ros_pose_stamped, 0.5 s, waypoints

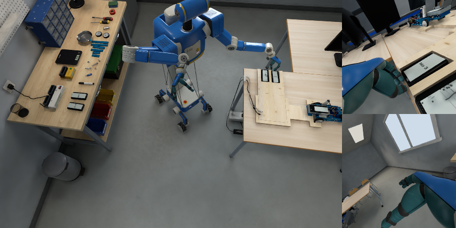R 463 -355 532, 93 -9 -35, -14 -98 -12, 96, tips 15 -12 123, 21 106 124, 4 106 125. L 531 658 16, 22 -22 -95, -71 -71 -1, 12, tips 15 -34 124, 21 -60 125, 4 -61 125. Base. Camera 956 -751 1618, -37 21 -91, 60 80 -5
right_pose: {position: {x: 0.4631, y: -0.3552, z: 0.5319}, orientation: {x: -0.815, y: 0.091, z: -0.572, w: 0.007}}
right_gripper: {position: 0.0960}
right_thumb: {thumb_x: 0.0150, thumb_y: -0.0120, thumb_z: 0.1231}
right_index: {index_x: 0.0212, index_y: 0.1057, index_z: 0.1242}
right_middle: {middle_x: 0.0040, middle_y: 0.1062, middle_z: 0.1253}
left_pose: {position: {x: 0.5312, y: 0.6582, z: 0.0160}, orientation: {x: 0.912, y: -0.379, z: 0.147, w: 0.058}}
left_gripper: {position: 0.0118}
left_thumb: {thumb_x: 0.0153, thumb_y: -0.0336, thumb_z: 0.1240}
left_index: {index_x: 0.0213, index_y: -0.0601, index_z: 0.1251}
left_middle: {middle_x: 0.0041, middle_y: -0.0608, middle_z: 0.1249}
base: {forward: 0.0000, left: 0.0000, turn_left: 0.000}

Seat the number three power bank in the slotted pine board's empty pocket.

right_pose: {position: {x: 0.4633, y: -0.3553, z: 0.5318}, orientation: {x: -0.816, y: 0.092, z: -0.571, w: 0.008}}
right_thumb: {thumb_x: 0.0150, thumb_y: -0.0119, thumb_z: 0.1231}
left_pose: {position: {x: 0.5088, y: 0.6836, z: 0.0453}, orientation: {x: 0.911, y: -0.378, z: 0.154, w: 0.064}}
left_gripper: {position: 0.0288}
left_thumb: {thumb_x: 0.0154, thumb_y: -0.0252, thumb_z: 0.1242}
left_index: {index_x: 0.0213, index_y: -0.0696, index_z: 0.1248}
left_middle: {middle_x: 0.0042, middle_y: -0.0690, middle_z: 0.1250}
